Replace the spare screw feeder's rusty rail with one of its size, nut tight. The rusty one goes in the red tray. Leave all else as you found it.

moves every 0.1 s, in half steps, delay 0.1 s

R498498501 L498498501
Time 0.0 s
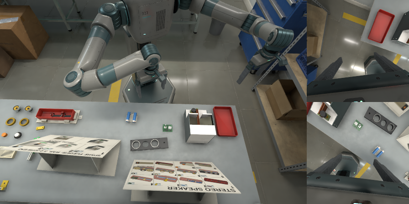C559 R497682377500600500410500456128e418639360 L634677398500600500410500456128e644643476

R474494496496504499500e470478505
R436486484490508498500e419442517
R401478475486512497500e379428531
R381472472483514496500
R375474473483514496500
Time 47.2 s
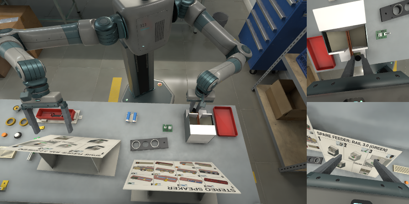C559 R395661310502585447400500496128e336621406 L557702359499600499400499504025e615653419

L501498502500500500497
L501498502500500500497
L501498502500500500497
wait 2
L501498502500490500500
L501498502500474500500
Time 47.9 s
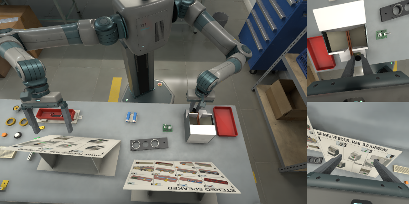C559 R395661310502585447400500496128e336621406 L557702359499600499400499504025e616654420

L501498502500458500500
L501498502500450502500
L501498502500446502500
L499498504500446502500
L499498504500444500500
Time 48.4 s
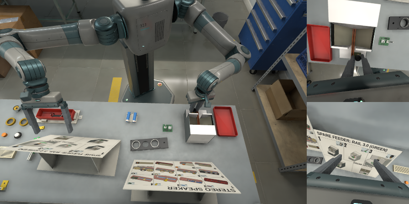C559 R395661310502585447400500496128e336621406 L558702359499600499403499474025e615655420

L499498504500446500500
L499498504500446500500
L499498504500446502500
L500498502500446502500
L500498502500446502500
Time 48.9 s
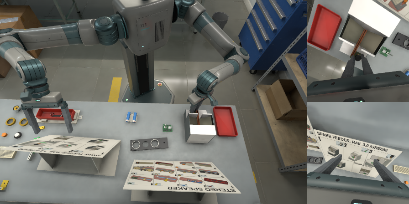C559 R395661310502585447400500496128e336621406 L558702359500600499421499439025e614658420

L500498502500446502500
L500498502500448502500
L500498502500462502500
hold
hold
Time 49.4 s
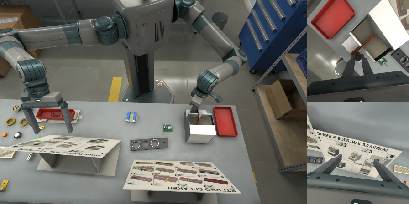C559 R395661310502585447400500496128e336621406 L558702359500600499446499416025e613660420

hold
L500498502500500500500
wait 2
L500498502500482502500
L499498504500448502500
L499498504500418502500
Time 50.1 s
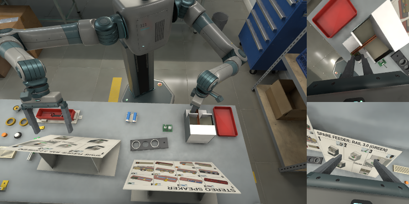C559 R395661310502585447400500496128e336621406 L558702360499600499451499413025e613660420

L499498504500398502500
L499498504500398502500
L499498504500424502500
hold
hold
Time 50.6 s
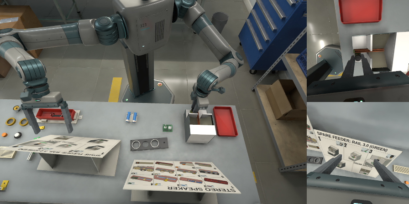C559 R395661310502585447400500496128e336621406 L558702360500600499510499401025e610665420

hold
hold
L501498502500500500514
hold
L501498502
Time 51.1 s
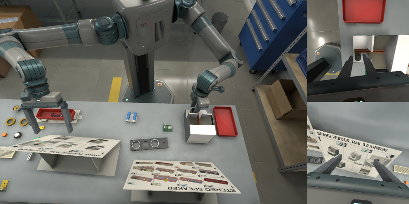C559 R395661310502585447400500496128e336621406 L558702360499600499514499401039e610666420

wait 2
L501498502500522500500
L500498502498562500500
L500498502498600500500
L499498504498622500500
L501498504500630498500
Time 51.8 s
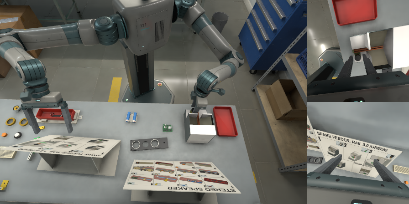C559 R395661310502585447400500496128e336621406 L558702360500600498488498401039e611664420

L501498504500632498500
L500498502499634498500
L499498504498632500500
L500498502498632500500
L501498504500632500500
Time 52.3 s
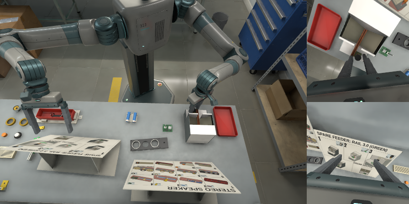C559 R395661310502585447400500496128e336621406 L558702360500600499413499450039e614658420

L501498502500632498500
L501498502500632498500
L500498502498632500500
L500498502498632500500
L500498502498632500500
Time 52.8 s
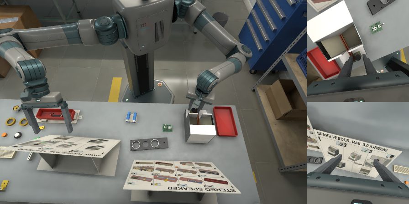C559 R395661310502585447400500496128e336621406 L557702360499600499408500540039e616653420

L500498502499634498500
L500498502499632498500
L500498502498604500500
L501498502500562500500
hold
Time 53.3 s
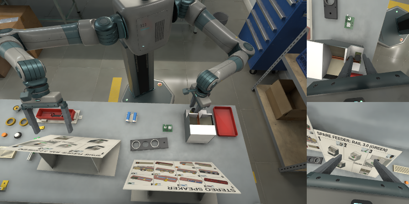C559 R395661310502585447400500496128e336621406 L557702360500600499475501597039e617649420

hold
hold
hold
L500498502500500500497
hold
L501498504500500500497
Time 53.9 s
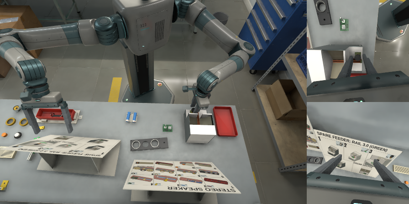C559 R395661310502585447400500496128e336621406 L557702360499600500486500599036e617649420

L501498504
L501498504500500500497
hold
L500498502500500500497
hold
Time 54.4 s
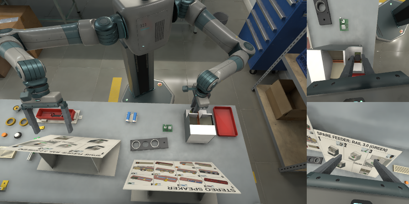C559 R395661310502585447400500496128e336621406 L557702360499600500486500599030e617649420

L500498502498500500497
hold
L501498502500500500497
hold
L501498502500500500497
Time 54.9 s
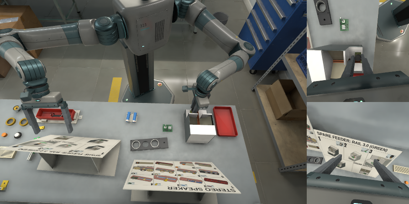C559 R395661310502585447400500496128e336621406 L557702360500600499486501599025e617649419

L501498502500500500497
L501498502500500500497
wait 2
L501498502500488500500
L501498502500450502500
L501498502500412502500
L501498502500384502500
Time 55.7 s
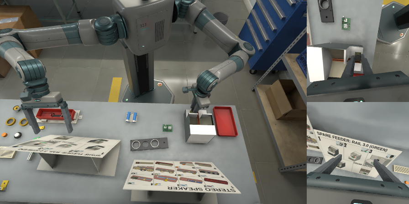C559 R395661310502585447400500496128e336621406 L557702360499600499473500596025e617649420

L501498502500372500500
L501498504502370500500
L501498504501368502500
L499498504501370502500
L499498504501370502500
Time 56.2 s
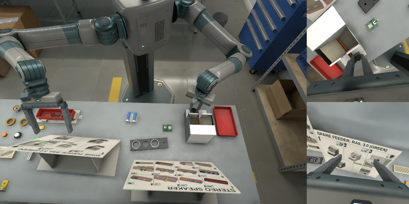C559 R395661310502585447400500496128e336621406 L557702359499600499408500540025e616654420

L499498504501370502500
L499498504501368502500
L501498504501368502500
L501498502501368502500
L501498502501370502500
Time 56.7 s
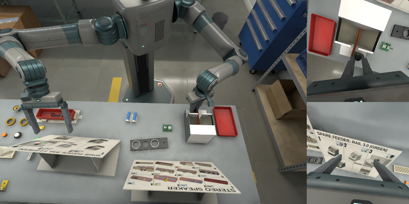C559 R395661310502585447400500496128e336621406 L558702360500600499413499450025e613659420

L501498502500370502500
L501498504500370502500
L499498504500368502500
L499498504500380502500
L499498504500418502500
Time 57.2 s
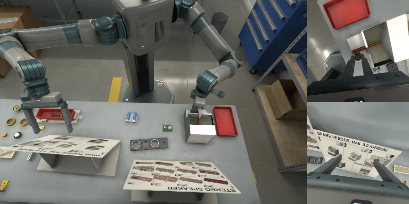C559 R395661310502585447400500496128e336621406 L558702360500600499487499401025e610666420

L500498502500458502500
hold
hold
hold
L501496502500500500500
Le507486498
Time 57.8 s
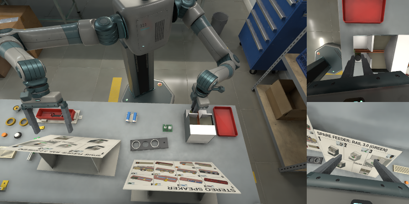C559 R395661310502585447400500496128e336621406 L558702360500600499514499401025e608669420

hold
hold
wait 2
L500494502
Le503488497
hold
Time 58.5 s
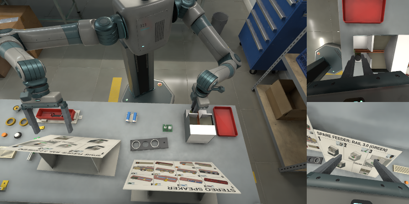C559 R395661310502585447400500496128e336621406 L558702360500600499514499401025e609668420

L501498502e500500500
Le494506499
hold
hold
hold
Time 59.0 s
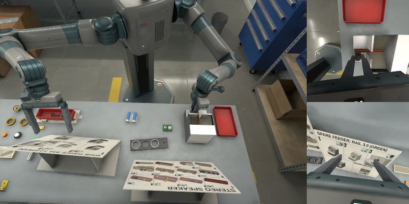C559 R395661310502585447400500496128e336621406 L558702360500600499514499401025e609668420

hold
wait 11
L501498502500500500514
hold
hold
hold
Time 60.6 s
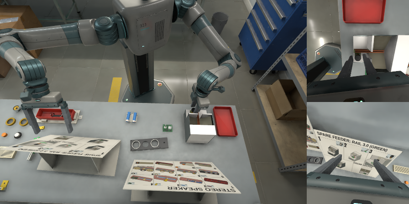C559 R395661310502585447400500496128e336621406 L558702360500600499514499401039e609668420

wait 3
L500498502
hold
hold
L499498504500518500500
L499500504498558500500
L500500502498596500500
L501500502498622500500
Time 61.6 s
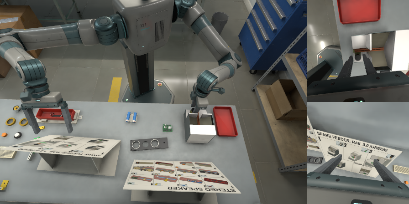C559 R395661310502585447400500496128e336621406 L557702360500600499498499400039e609667420

L501498502500630498500
L501496502500632498500
L500498502500632500500
L501498502498632500500
L501498504498632500500
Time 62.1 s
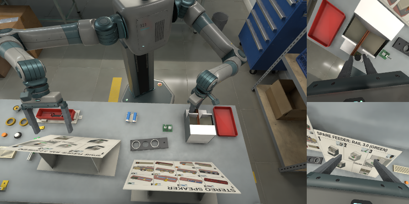C559 R395661310502585447400500496128e336621406 L557702360500600499419499441039e612661419

L501498502498632500500
L500498502498632500500
L500498502500632498500
L501498502499632498500
L501498502499632498500
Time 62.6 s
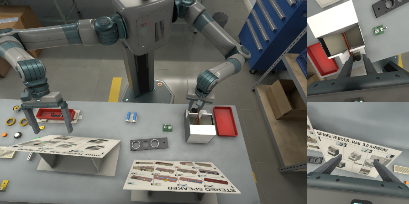C559 R395661310502585447400500496128e336621406 L557702359499600499404500529039e615656420

L501498504498632500500
L500498502498632500500
L500498502498632500500
L500498502500606500500
L501498502500566500500
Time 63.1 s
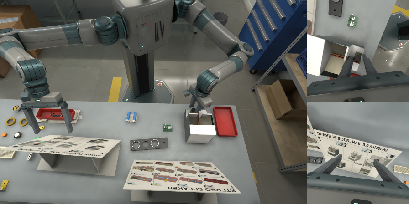C559 R395661310502585447400500496128e336621406 L557702360499600499467501594039e617651420

hold
hold
L501498504498502500500
hold
hold
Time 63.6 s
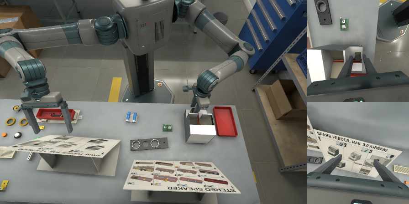C559 R395661310502585447400500496128e336621406 L557702360499600499486501599039e617650420

L500498502
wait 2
L501498502500500500497
hold
L501498502500500500497
hold
